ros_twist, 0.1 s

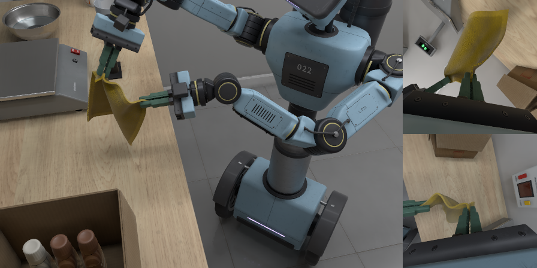R 599 -345 438, 55 -13 -83, 60 -62 50, 5. L 564 -258 357, 61 -78 -15, 65 59 -48, 3. Camera 1127 262 981, -61 -38 -70, -54 84 1

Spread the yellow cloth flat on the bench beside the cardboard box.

right_twist: {linear: {x: -0.030, y: -0.177, z: -0.126}, angular: {x: 0.19, y: 0.57, z: -0.14}}
right_gripper: {position: 0.004}
left_twist: {linear: {x: -0.119, y: -0.119, z: -0.001}, angular: {x: 0.09, y: 0.76, z: -0.07}}
left_gripper: {position: 0.000}
